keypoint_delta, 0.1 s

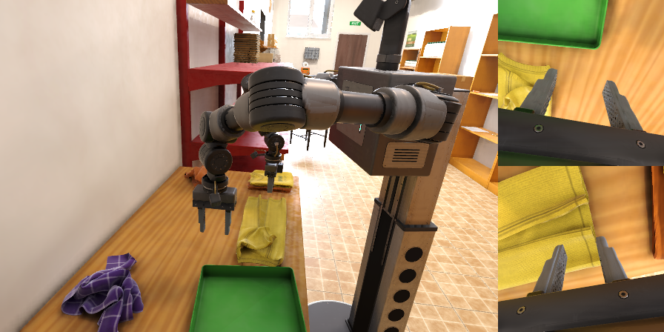R 116 538 1155, 0 100 0, 20 0 98, 38. L -75 462 709, 0 100 0, -99 0 12, 59. Base. Camera 1414, 2 36 93, 100 -4 0

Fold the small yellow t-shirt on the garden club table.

R503502505504500499497500500 L496500502496500501504500497
